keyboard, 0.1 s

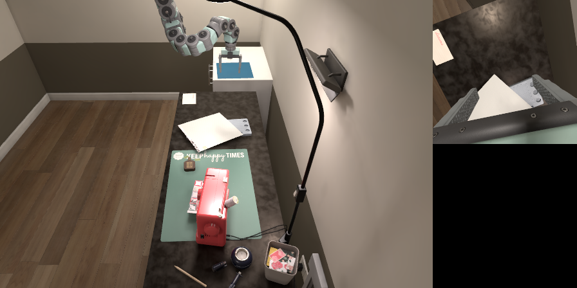R 84 846 1710, 0 100 0, 100 0 -9, 110. Base. Camera 1148, 0 65 76, 100 0 0

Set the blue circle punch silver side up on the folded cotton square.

B -1 -18 0.0
